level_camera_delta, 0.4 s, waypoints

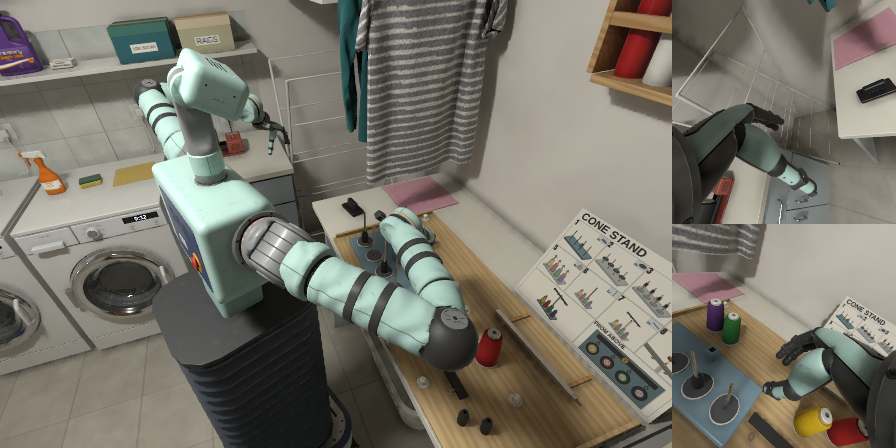R 173 643 723, -12 94 32, 91 -2 42, 36, tips 13 15 105, 20 64 106, 6 63 106. L -244 571 1246, 0 100 0, -54 0 -84, 81, tips 13 10 103, 18 -89 104, 3 -90 105. Base. Camera 861, -3 60 80, 100 6 0

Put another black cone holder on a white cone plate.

R561550375486482491501t500500500i500500500m500500500 L500501501t500500500 B500500500
